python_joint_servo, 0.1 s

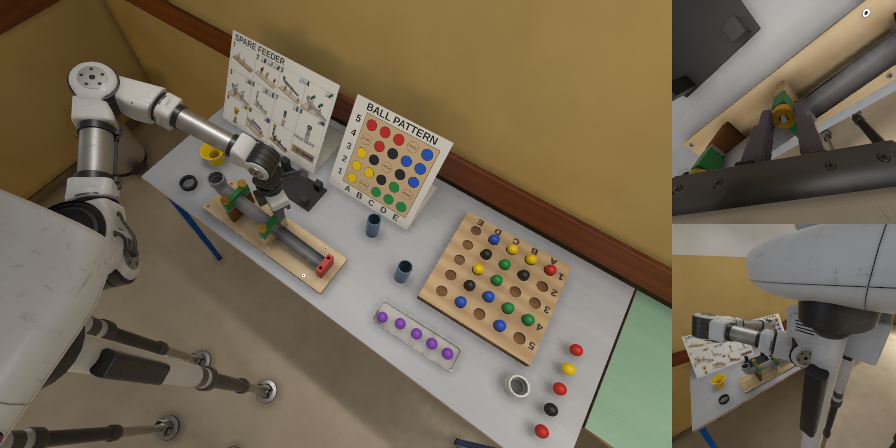R joints -37 104 104 129 88 70 -51, 577 -152 880, 0 0 -100, -62 -78 0, 25. Torso joints 667. Base. Camera 176 -497 1770, 42 18 -89, 37 -93 -1
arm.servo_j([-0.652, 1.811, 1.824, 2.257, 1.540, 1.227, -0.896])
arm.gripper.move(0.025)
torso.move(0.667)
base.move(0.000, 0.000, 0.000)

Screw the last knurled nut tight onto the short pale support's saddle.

arm.servo_j([-0.649, 1.806, 1.821, 2.254, 1.543, 1.232, -0.391])
arm.gripper.move(0.000)
